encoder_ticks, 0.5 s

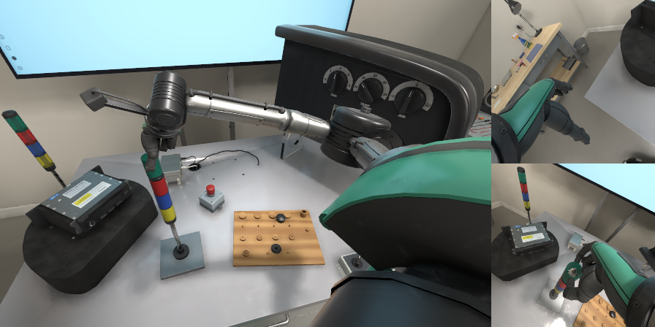R joints 66 54 -60 116 48 -83 85, 514 -163 1172, 12 28 -95, 91 -41 0, 19, tips 17 23 107, 17 70 107, 6 45 64, -11 42 57, -22 41 52. L joints 7 14 -5 119 -9 -96 39, 449 280 1018, -1 0 -100, -82 -57 1, 96, tips 15 12 123, 21 -106 124, 4 -106 125, -13 -107 122, -28 -104 102. Torso joints 413. Base. Head -42 38. Camera 67 -59 1485, 58 -53 -62, -67 -74 0
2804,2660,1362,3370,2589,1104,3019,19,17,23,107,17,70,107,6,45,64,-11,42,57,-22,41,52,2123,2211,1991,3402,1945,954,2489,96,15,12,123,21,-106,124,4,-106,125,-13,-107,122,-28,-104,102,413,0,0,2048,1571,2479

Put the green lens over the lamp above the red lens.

2796,2663,1362,3367,2592,1113,3018,4,17,27,105,17,67,106,6,45,65,-11,42,57,-21,41,52,2123,2211,1991,3401,1944,954,2489,96,15,12,123,21,-106,124,4,-106,125,-13,-107,122,-28,-104,102,413,0,0,2048,1571,2479
